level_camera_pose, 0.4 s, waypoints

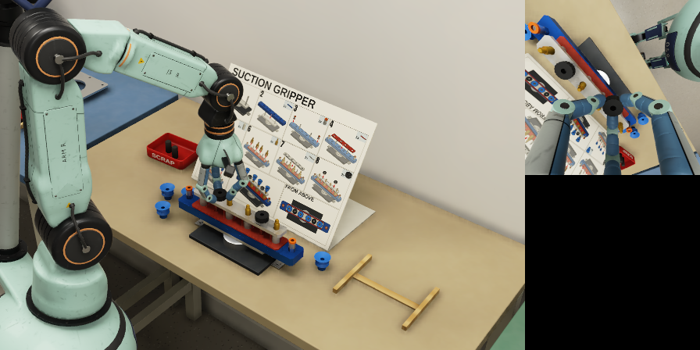R -70 962 1293, 0 100 -1, -97 0 26, 23, tips 0 -19 145, 18 10 146, -16 9 145. Base. Camera 1966, 1 58 82, 100 -2 0
R482740573500600499403500526023t500500500i500500500m500500500 B500500500

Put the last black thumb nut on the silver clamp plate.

R480745587499600500401499513008t500511495i486491492m514494493
